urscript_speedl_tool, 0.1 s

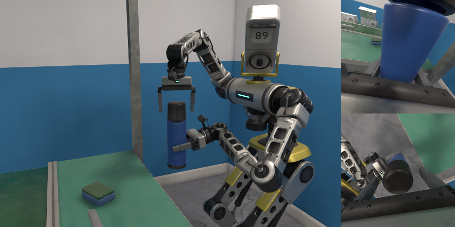R 21 231 1018, 0 100 0, -100 0 -4, 110. L 5 381 1014, -94 18 -29, -30 0 95, 73. Camera 476, 0 24 97, 100 1 0

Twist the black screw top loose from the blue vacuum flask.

speedl(in_tool([-0.002, 0.000, 0.011, 0.00, -0.01, 0.06]), a=5) # right
rq_move(0) # right
speedl(in_tool([0.000, 0.000, 0.000, 0.00, 0.00, 0.00]), a=5) # left
rq_move(110) # left
